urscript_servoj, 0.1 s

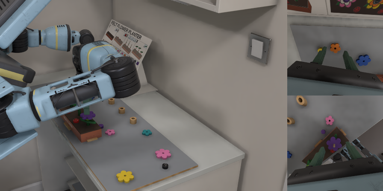R joints 137 30 -100 114 -77 83 -58, 434 -92 131, 0 0 -100, -64 -77 0, 68. L joints 120 28 -96 52 94 -85 3, 673 285 49, 0 0 -100, -35 -94 0, 54. Torso joints 357. Base. Camera -214 -1161 784, 59 68 -44, 76 -65 1
servoj([2.3934, 0.5198, -1.7398, 1.9945, -1.3505, 1.4483, -1.0114]) # right
rq_move(98) # right
servoj([2.0998, 0.4852, -1.6791, 0.9021, 1.6374, -1.4814, 0.0532]) # left
rq_move(130) # left
set_torso([0.357])
set_base([0.000, 0.000, 0.0000])

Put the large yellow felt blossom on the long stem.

servoj([2.4264, 0.6304, -1.7447, 2.0642, -1.3315, 1.4660, -1.0247]) # right
servoj([2.0995, 0.4833, -1.6794, 0.9003, 1.6371, -1.4816, 0.0535]) # left
set_base([0.000, 0.000, -0.0001])
